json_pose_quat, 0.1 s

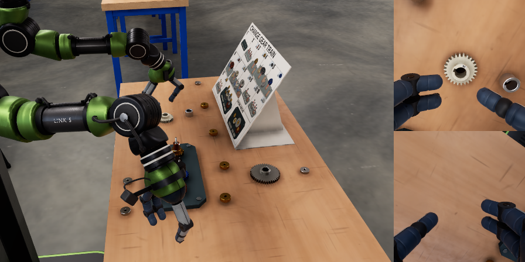R 456 -394 131, 0 0 -100, -59 80 0, 52, tips 0 -35 145, 12 34 147, -12 34 147. L 462 240 65, 0 -1 -100, 93 36 0, 37, tips 0 27 130, 12 -26 131, -12 -26 130. Base. Camera 469 -949 698, 7 84 -53, 99 -10 -2
{"right": {"position": [0.456, -0.394, 0.131], "rotation": [0.001, 0.313, -0.950, -0.001], "gripper": 0.052, "thumb": [0.000, -0.035, 0.145], "index": [0.012, 0.034, 0.147], "middle": [-0.012, 0.034, 0.147]}, "left": {"position": [0.462, 0.240, 0.065], "rotation": [0.001, 0.567, 0.824, -0.003], "gripper": 0.037, "thumb": [0.000, 0.027, 0.130], "index": [0.012, -0.026, 0.131], "middle": [-0.012, -0.026, 0.130]}, "base": [0.000, 0.000, 0.000]}

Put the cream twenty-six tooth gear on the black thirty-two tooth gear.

{"right": {"position": [0.456, -0.394, 0.130], "rotation": [0.002, 0.313, -0.950, -0.002], "gripper": 0.053}, "left": {"position": [0.463, 0.242, 0.037], "rotation": [0.000, 0.565, 0.825, 0.000], "thumb": [0.000, 0.028, 0.130]}}
